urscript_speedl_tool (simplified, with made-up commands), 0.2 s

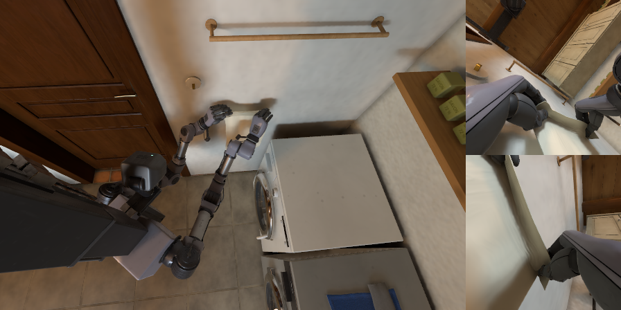R 199 855 635, 56 12 82, -6 -98 18, 0, tips 12 45 124, 21 50 126, 5 54 128, -11 47 122, -28 49 110. L 21 855 617, 95 -16 26, 10 97 21, 0, tips 14 -49 121, 21 -58 126, 5 -55 126, -11 -49 121, -29 -50 110. Base. Camera 1896, 4 91 42, 100 -4 0

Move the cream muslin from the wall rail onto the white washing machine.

right: speedl(in_tool([-0.045, -0.045, 0.046, 0.15, 0.01, -0.13]), a=5)
right: rq_move(255)
right: set_thumb([0.000, 0.000, 0.000])
right: set_index([0.000, 0.000, 0.000])
right: set_middle([0.000, 0.000, 0.000])
right: set_ring([0.000, 0.000, 0.000])
right: set_little([0.000, 0.000, 0.000])
left: speedl(in_tool([0.034, 0.048, 0.056, -0.11, 0.02, -0.13]), a=5)
left: rq_move(255)
left: set_thumb([0.000, 0.000, 0.000])
left: set_index([0.000, 0.000, 0.000])
left: set_middle([0.000, 0.000, 0.000])
left: set_ring([0.000, 0.000, 0.000])
left: set_little([0.000, 0.000, 0.000])
set_base([0.000, 0.000, 0.00])
